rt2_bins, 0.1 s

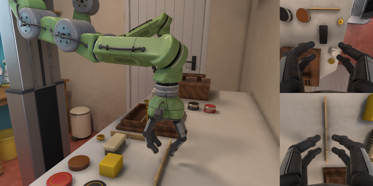R 649 -267 50, 0 0 -100, -100 -6 0, 25, tips 19 -21 147, 18 21 146, -18 21 147, -18 -21 146. L 479 300 174, 0 0 -100, -100 -6 0, 55, tips 18 36 147, 18 -36 146, -18 -36 146, -18 35 147. Base. Camera 763 -740 333, -36 90 -26, 93 37 0

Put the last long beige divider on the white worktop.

0 128 128 129 128 128 128 204 128 128 128 128 128 128 128 128 128 128 128 128 128 128 128 128 128 128 143 128 128 128 128 128 128 128 128 128 128 128 128 128 128 128
